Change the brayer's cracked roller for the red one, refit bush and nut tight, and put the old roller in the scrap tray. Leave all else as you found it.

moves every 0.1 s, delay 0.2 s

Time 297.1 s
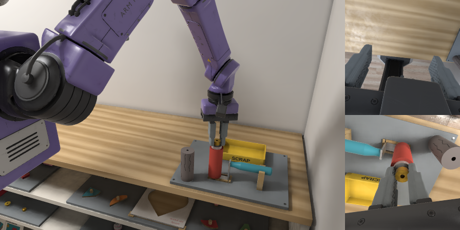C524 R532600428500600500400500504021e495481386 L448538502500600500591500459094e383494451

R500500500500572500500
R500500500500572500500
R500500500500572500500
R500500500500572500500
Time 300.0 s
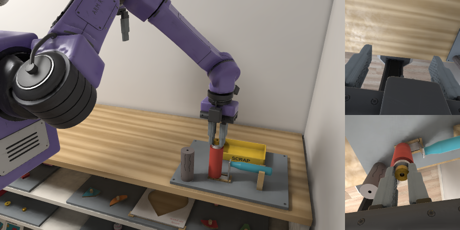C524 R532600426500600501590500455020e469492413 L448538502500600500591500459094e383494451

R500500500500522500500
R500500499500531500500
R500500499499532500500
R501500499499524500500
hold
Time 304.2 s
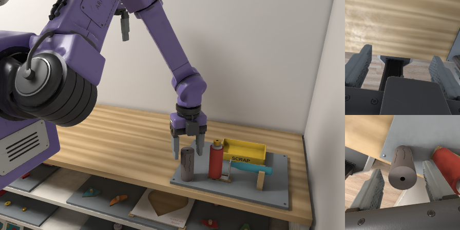C524 R511610425500600500597500526062e471484406 L448538502500600500591500459094e383494450

R499500499500500500460
R500500500500500500460
R500500500500500500460
R500500500500500500490
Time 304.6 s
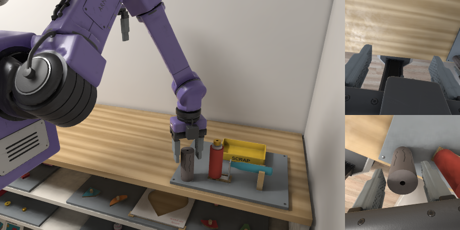C524 R511612424500600500597500526042e472485407 L448538502500600500591500459094e383494451

R500500500500500500490
R500500500500500500490
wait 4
R501487501
R501471501
R500452500
R499438499
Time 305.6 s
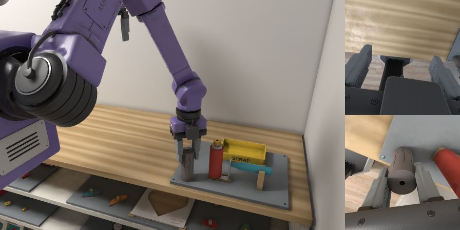C524 R511611424500600500597500526040e472484406 L448538502500600500591500459094e383494451

R498430498
R500428500
R508432505
R519441512
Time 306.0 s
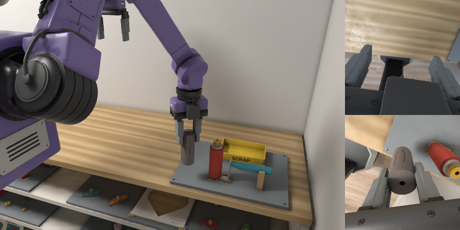C524 R511594425500600500596500526040e462475399 L448538502500600499591500459094e383494451

R535464523500500500500
R548487532
R556506537
R560515540
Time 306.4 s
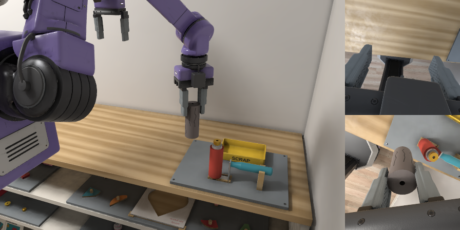C524 R516574428500600500596500526040e457471393 L448538502500600500591500459094e383494451

R561518539
R560519539
R559520538
R556524538
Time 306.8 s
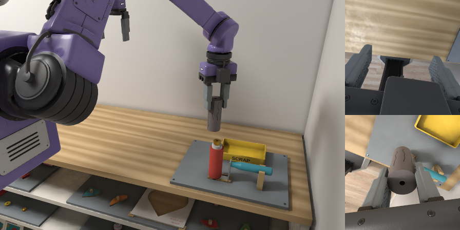C524 R534577440499600500597501526039e473480402 L448538502500600500591500459094e383493450

R547536532
R536547524
R521551514
R510546507
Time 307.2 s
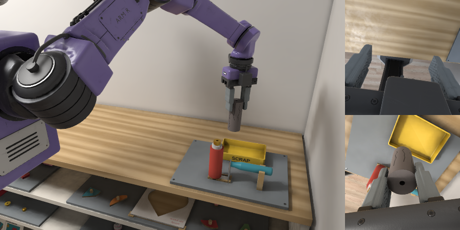C524 R552585452500600500596501526039e489497408 L448538502500600500591500459094e383493450

R503531502
hold
hold
hold
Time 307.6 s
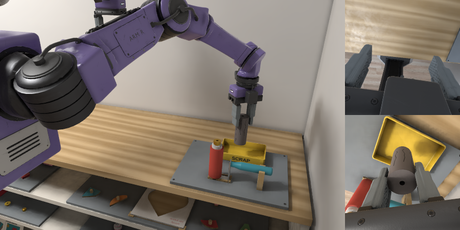C524 R558600455500600500597500526040e496511410 L448538502500600500591500459094e383494450

hold
hold
R499510501
R498519501
R498526501
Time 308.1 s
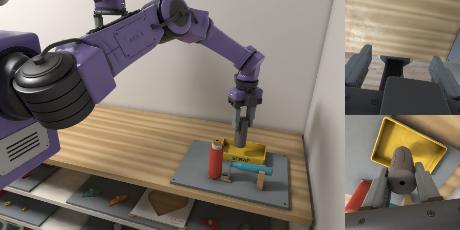C524 R558601455500600501597500526040e496511410 L448538502500600499591500459094e383494451

R499524500
R500518500
R500511499500500500522
hold
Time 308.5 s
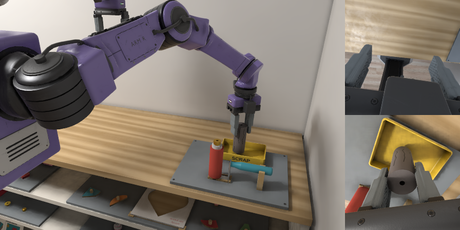C524 R558608456500600500597500526040e497516411 L448538502500600500591500459094e383494451

R499502500
hold
hold
hold
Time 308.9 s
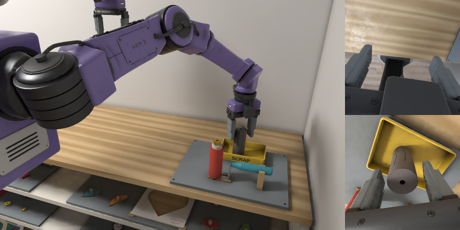C524 R558611456500600500597500526062e497518411 L448538502500600500591500459094e383494451

hold
R500486500
R499471500
R498452498
R494442494500500500532e485459495
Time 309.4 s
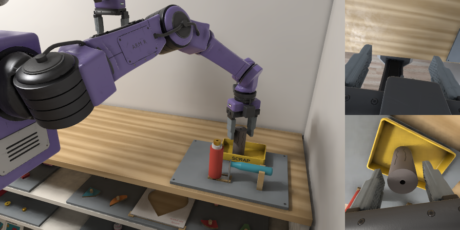C524 R558609456500600500597500526062e497518412 L448538502500600499591500459094e383494451

R483443483
R471453472
R466469466
R468482467
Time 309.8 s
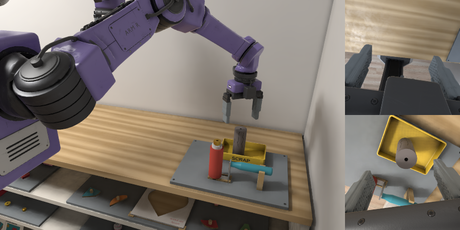C524 R555592453500600501597499526094e493505410 L448538502500600499591500459094e383494451

R478492477
hold
hold
hold
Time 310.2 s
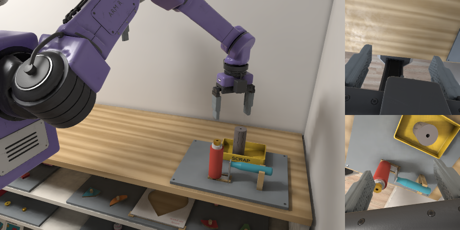C524 R546586444501600501597499526094e483490406 L448538502500600499591500459094e383494451

hold
hold
hold
hold
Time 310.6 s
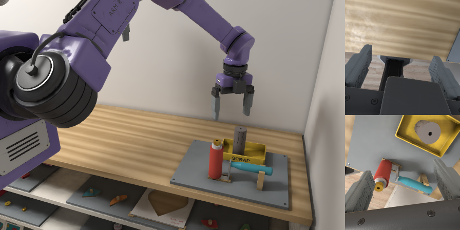C524 R545586444500600501597500526094e482489406 L448538502500600499591500459094e383494451

hold
hold
hold
hold
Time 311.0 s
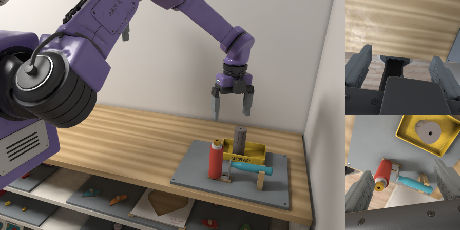C524 R545586443500600500597500526094e483489406 L448538502500600500591500459094e383494451

hold
hold
hold
hold
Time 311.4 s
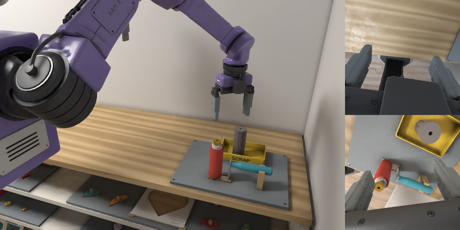C524 R545586443500600500597500526094e483489406 L448538502500600500591500459094e383494451

done
